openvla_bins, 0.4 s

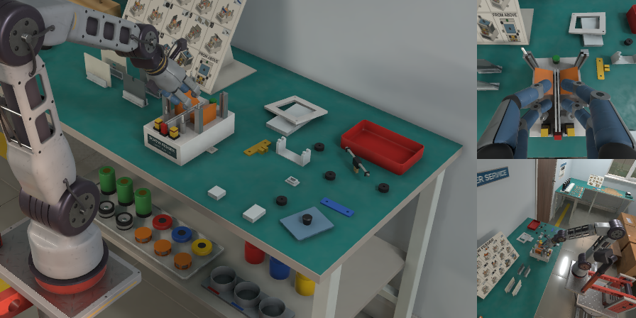R -130 -151 1824, 36 41 84, 76 40 -52, 14, tips 18 -15 147, 18 15 147, -18 15 147, -18 -16 147. Base. Camera 1100, 2 -80 -59

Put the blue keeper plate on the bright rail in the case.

127 124 124 128 128 128 29 128 128 128 128 128 128 128 128 128 128 128 128 128 128 128
